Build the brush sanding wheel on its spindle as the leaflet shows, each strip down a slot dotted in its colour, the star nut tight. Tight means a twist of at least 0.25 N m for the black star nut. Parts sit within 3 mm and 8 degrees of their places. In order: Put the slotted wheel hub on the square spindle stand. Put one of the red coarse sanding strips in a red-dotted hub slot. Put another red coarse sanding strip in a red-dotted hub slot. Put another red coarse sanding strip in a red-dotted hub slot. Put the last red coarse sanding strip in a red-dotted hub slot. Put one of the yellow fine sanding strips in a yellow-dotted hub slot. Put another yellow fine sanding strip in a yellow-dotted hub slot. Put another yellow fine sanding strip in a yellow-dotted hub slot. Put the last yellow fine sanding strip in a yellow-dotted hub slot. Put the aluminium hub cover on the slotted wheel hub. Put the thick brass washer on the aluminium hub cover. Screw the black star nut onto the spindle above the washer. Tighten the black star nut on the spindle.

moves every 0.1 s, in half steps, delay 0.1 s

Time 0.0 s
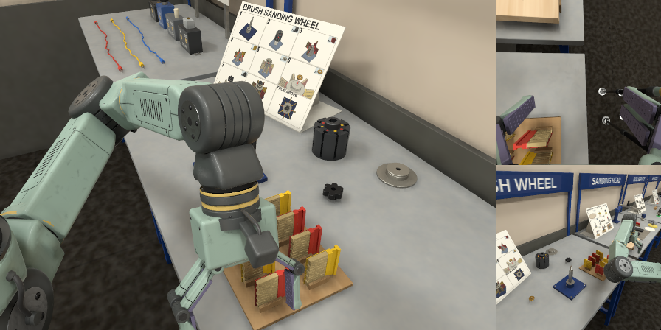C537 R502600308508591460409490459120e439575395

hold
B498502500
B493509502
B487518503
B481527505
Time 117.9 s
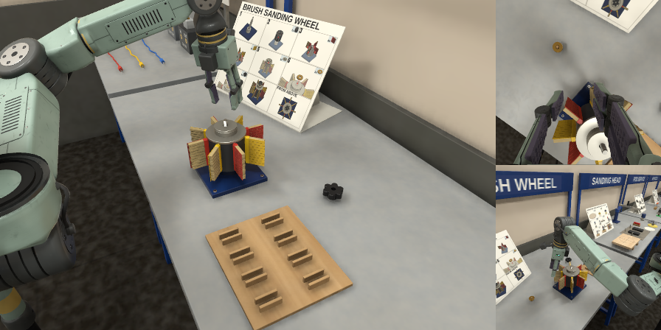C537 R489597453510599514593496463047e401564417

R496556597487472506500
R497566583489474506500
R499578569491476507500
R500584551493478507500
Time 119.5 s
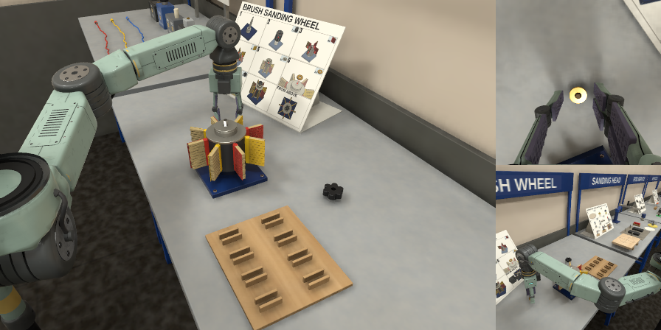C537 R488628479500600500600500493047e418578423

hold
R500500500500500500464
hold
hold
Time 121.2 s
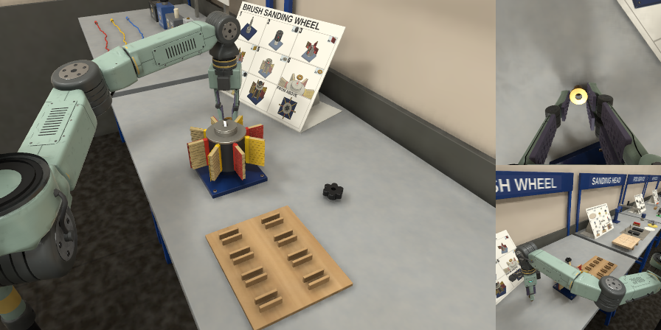C537 R488623479500600500600500493026e418577423

R502406460
R503412442e487464490
R504426424e478468488
R504442414
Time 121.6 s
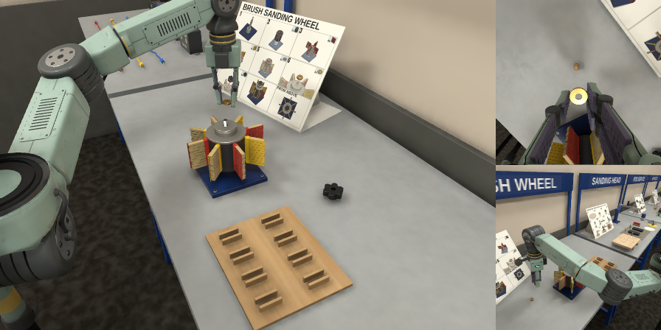C537 R488605469500600501600500493026e416568421

R506450400
R505456393
R505462395
R506466400
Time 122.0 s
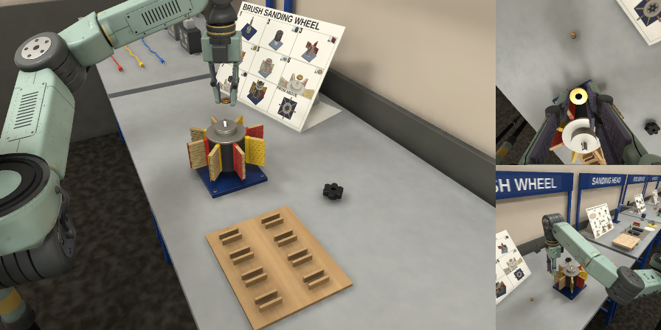C537 R489595449500600501600500493026e410562418

R507472398
R505484406
R505498430
R505510458
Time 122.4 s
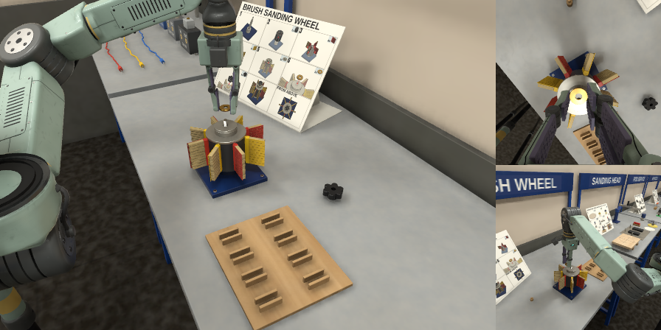C537 R490590429500600501600500493026e406557415

R503510482
hold
R500500500
hold
R500502500
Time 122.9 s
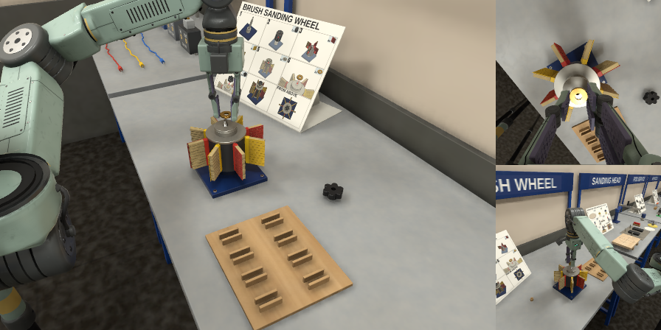C537 R491591425500600500600500493026e405557415

R498504500
R496508499
R496510499
R498512500
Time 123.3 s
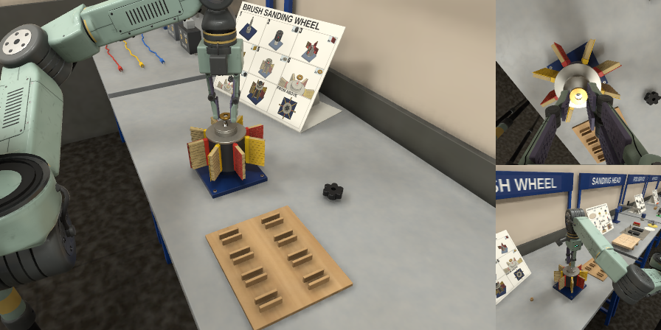C537 R490592425500600500600500493026e405558415

R500514500
R500516502
R498520502
R498522500
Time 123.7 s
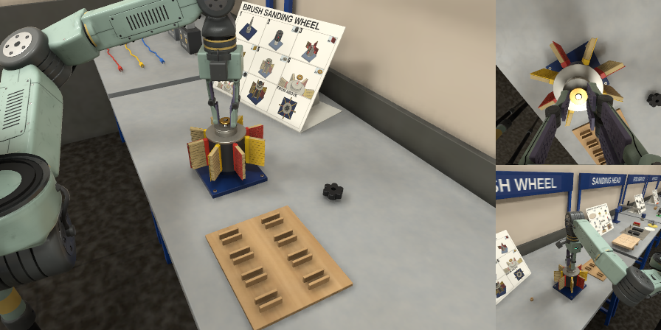C537 R490595425500600500600500493026e404559415

R500514500
hold
R500510500
hold
R500510500500500500514
hold
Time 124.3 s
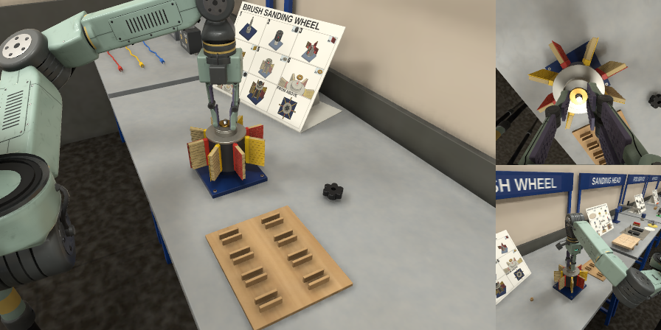C537 R490597425500600500600500493026e403560415

hold
hold
hold
hold
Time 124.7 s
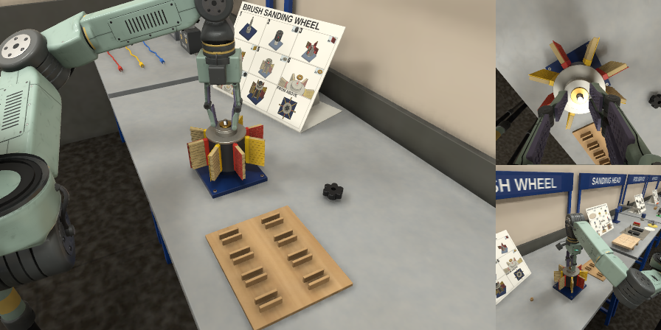C537 R490597425500600500600500493038e403560415

hold
hold
R502492500
R509474497498500500522
R533454485500502500500
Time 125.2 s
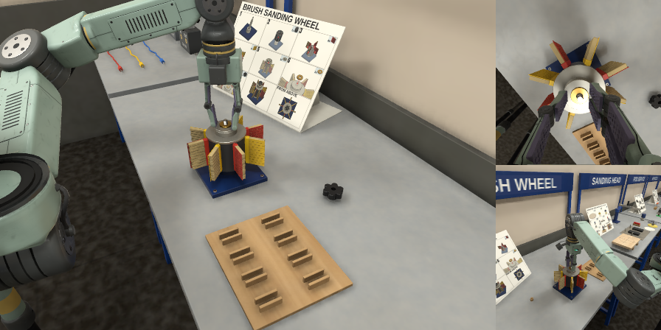C537 R490596425500600500600500493039e403560415

R562448470500506500500e568472503
R590468460500510500500
R604490458500512500500
R608502459500512500500
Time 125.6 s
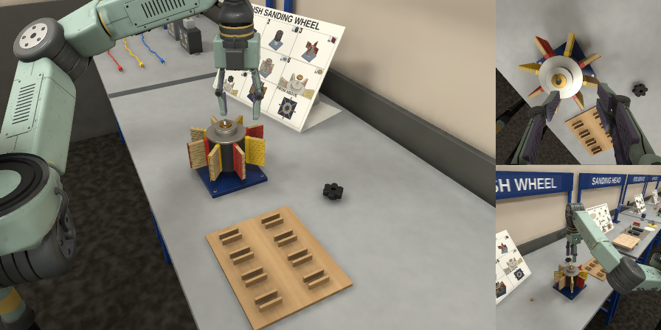C537 R501588420500600500599500489062e416555416

R606508461500512500500
R605514462502512498500
R603520464502512498500
R601534464500512498500
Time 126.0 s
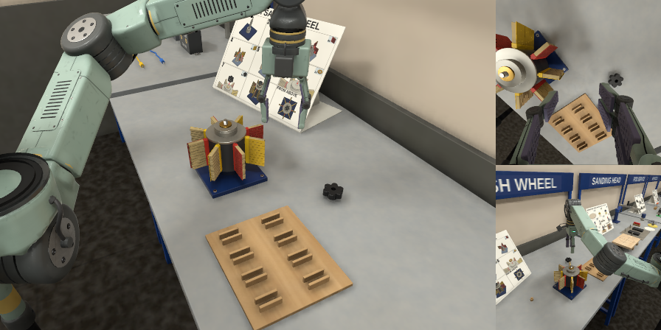C537 R524589411499600500598501480062e438553415

R595552465500512498500
R580574470500512498500
R562590478500512498500
R541600484500512498500
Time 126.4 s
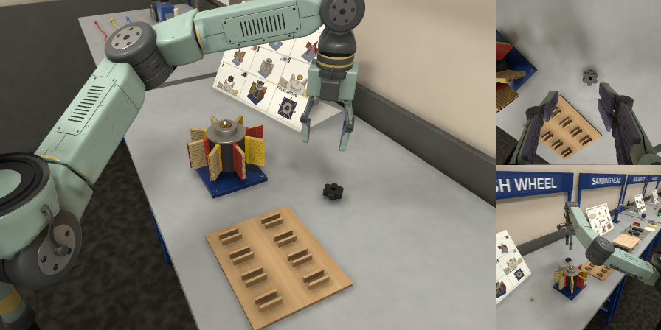C537 R543599404499600500596501472062e456558412

R524598488500510498500
R511578494500506498500
R504552501
R500526502
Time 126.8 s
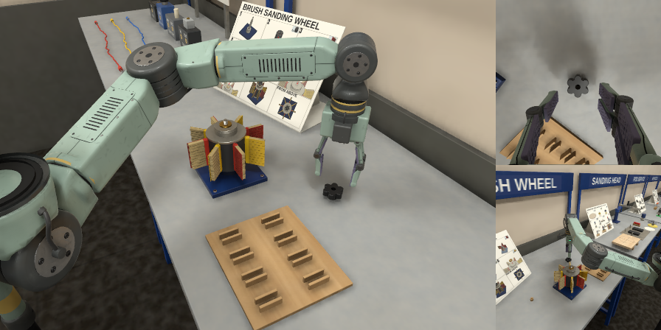C537 R549618401499600500594501465062e461567413

hold
hold
R500500500
R500502500
R500516502
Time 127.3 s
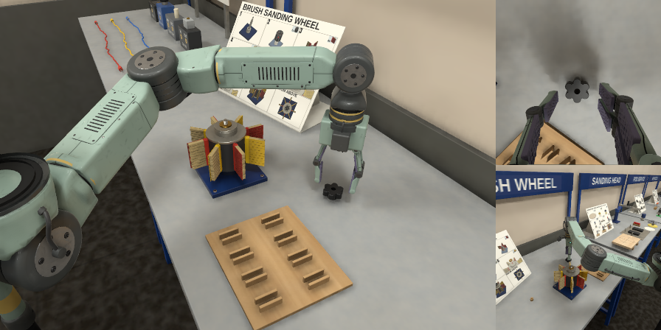C537 R549621402500600500594500465062e460568414

R497532504
R495540503
R498536502e497524508
R500520502
